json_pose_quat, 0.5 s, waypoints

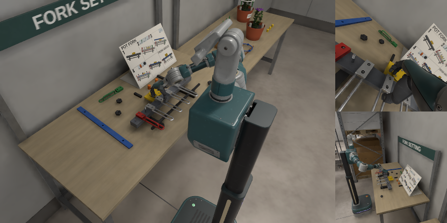R 502 -280 85, 0 0 -100, 100 -8 0, 66, tips 15 6 124, 24 87 126, 6 87 126, -10 41 63, -22 40 57. Base. Camera -144 645 1074, 38 -60 -70, -85 -53 0
{"arm": {"position": [0.502, -0.280, 0.085], "rotation": [0.001, -0.735, -0.678, 0.001], "gripper": 0.066, "thumb": [0.015, 0.006, 0.124], "index": [0.024, 0.087, 0.126], "middle": [0.006, 0.087, 0.126], "ring": [-0.010, 0.041, 0.063], "little": [-0.022, 0.040, 0.057]}, "base": [0.000, 0.000, 0.000]}

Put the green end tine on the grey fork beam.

{"arm": {"position": [0.502, -0.280, 0.105], "rotation": [0.003, -0.737, -0.676, 0.001], "gripper": 0.065, "thumb": [0.015, 0.007, 0.124], "index": [0.024, 0.086, 0.126], "middle": [0.006, 0.086, 0.126], "ring": [-0.010, 0.040, 0.066], "little": [-0.021, 0.040, 0.059]}, "base": [0.001, 0.000, 0.001]}
